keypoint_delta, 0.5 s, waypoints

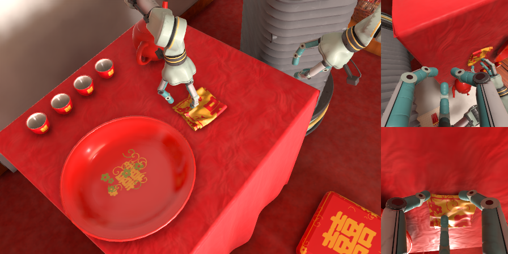R -78 801 640, 6 100 -7, 99 -5 16, 65, tips 0 -40 147, 35 20 146, -35 20 146. L 256 727 661, -60 78 18, -40 -10 -91, 30, tips 0 23 147, 20 -12 146, -20 -12 147. Camera 831, -6 83 55, 100 7 0

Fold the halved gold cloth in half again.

R502508498496501498505500500t500500500i500500500m500500500 L500500500498499496502500504t500500500i500500500m500500500
